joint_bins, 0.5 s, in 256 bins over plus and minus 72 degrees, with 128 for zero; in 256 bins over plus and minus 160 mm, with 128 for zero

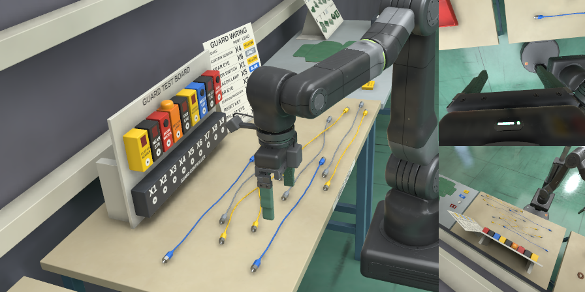R joints -70 18 74 0 88 70, 276 394 342, 0 0 -100, 0 -100 0, 110. Torso joints 447. Base. Camera -36 1201 914, 42 -78 -46, -90 -42 -10

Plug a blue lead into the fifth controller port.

128 128 128 128 128 128 255 91 128 128 128
